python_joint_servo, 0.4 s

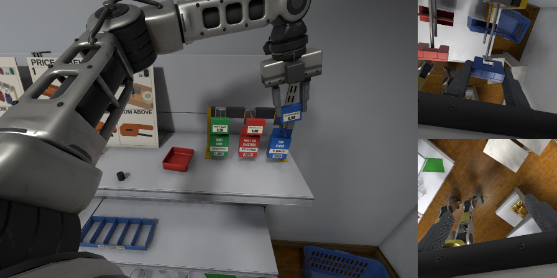R joints 133 67 -104 93 -71 115 -152, 388 -383 244, 0 0 -100, 0 -100 0, 110. L joints 120 35 -105 76 115 -83 76, 541 170 212, 19 -20 -96, 57 -78 27, 45. Torso joints 483. Base. Head 41 32. Camera 108 58 377, 64 55 -53, 65 -76 0
right.servo_j([2.328, 1.167, -1.816, 1.620, -1.243, 2.006, -2.647])
right.gripper.move(0.110)
left.servo_j([2.099, 0.613, -1.832, 1.328, 2.011, -1.451, 1.323])
left.gripper.move(0.045)
torso.move(0.483)
base.move(0.000, 0.000, 0.000)
head.move(0.707, 0.560)

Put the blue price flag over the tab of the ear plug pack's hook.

left.servo_j([2.087, 0.582, -1.835, 1.296, 2.009, -1.463, 1.320])
left.gripper.move(0.039)
